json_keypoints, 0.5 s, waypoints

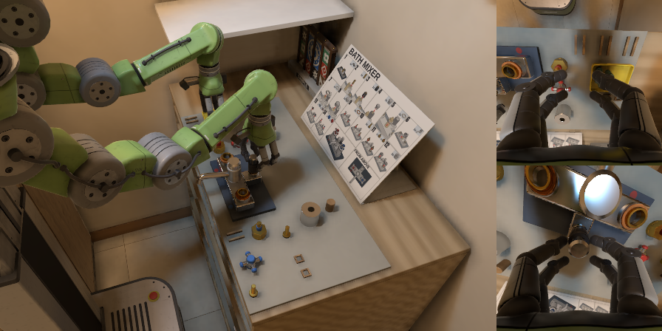R 562 60 96, 0 0 -100, -37 93 0, 33, tips 19 -25 147, 18 24 147, -18 25 147, -18 -25 146. L 487 275 125, 0 0 -100, 0 100 0, 37, tips 19 26 147, 18 -26 146, -18 -26 147, -18 26 147. Base. Camera 280 -682 896, 22 66 -72, 95 -32 0
{"right": {"points": [562.4, 59.4, 216.3, 571.9, 35.1, 96.2, 552.4, 84.3, 96.4], "thumb": [18.7, -24.6, 146.8], "index": [18.4, 24.4, 146.9], "middle": [-18.4, 24.7, 146.5], "ring": [-18.4, -25.0, 146.3]}, "left": {"points": [487.6, 275.8, 245.1, 487.2, 303.8, 125.1, 487.3, 247.0, 125.2], "thumb": [18.5, 26.5, 146.6], "index": [18.4, -26.3, 146.4], "middle": [-18.4, -26.5, 146.5], "ring": [-18.4, 25.8, 146.5]}, "base": [0.0, 0.0, 0.000]}

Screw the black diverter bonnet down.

{"right": {"points": [557.2, 66.2, 216.3, 568.5, 56.4, 96.3, 544.9, 75.7, 96.3], "thumb": [18.9, -7.7, 141.7], "index": [18.4, 1.7, 138.9], "middle": [-18.4, 3.0, 139.5], "ring": [-18.4, -4.5, 139.7]}, "left": {"points": [487.5, 275.7, 245.2, 487.1, 304.0, 125.1, 487.3, 246.7, 125.3], "thumb": [18.5, 26.5, 146.2], "index": [18.4, -26.5, 146.5], "middle": [-18.4, -26.6, 146.5], "ring": [-18.4, 26.4, 146.2]}, "base": [-0.1, 0.1, 0.000]}
